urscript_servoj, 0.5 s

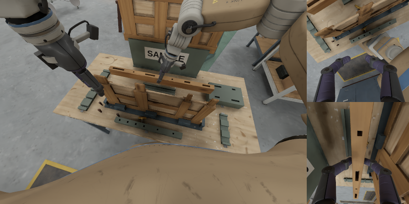R joints 105 13 -114 83 -56 13 6, 479 -94 180, 12 23 -97, -93 37 -2, 21, tips 0 -19 145, 0 19 146. L joints 140 20 -102 119 -69 42 -122, 302 140 363, 0 -3 -100, -70 -71 2, 37, tips 0 27 146, 0 -26 146. Torso joints 516. Base. Camera 97 -9 608, 48 -7 -88, -13 -99 0
servoj([1.8370, 0.2285, -1.9812, 1.4522, -0.9742, 0.2333, 0.0981]) # right
rq_move(212) # right
set_thumb([0.000, -0.019, 0.145]) # right
set_index([0.000, 0.019, 0.146]) # right
servoj([2.4515, 0.3546, -1.7843, 2.0757, -1.1997, 0.7353, -2.1345]) # left
rq_move(181) # left
set_thumb([0.000, 0.027, 0.146]) # left
set_index([0.000, -0.026, 0.146]) # left
set_torso([0.516])
set_base([0.000, 0.000, 0.0000])

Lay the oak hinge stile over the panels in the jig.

servoj([2.0699, 0.2649, -1.7816, 1.7427, -1.1486, 0.3430, 0.3743]) # right
rq_move(242) # right
set_thumb([0.000, 0.007, 0.132]) # right
set_index([0.000, -0.018, 0.125]) # right
servoj([2.4462, 0.3545, -1.7854, 2.0805, -1.1971, 0.7276, -2.1302]) # left
set_index([0.000, -0.027, 0.146]) # left
set_torso([0.518])
set_base([0.000, 0.000, 0.0005])
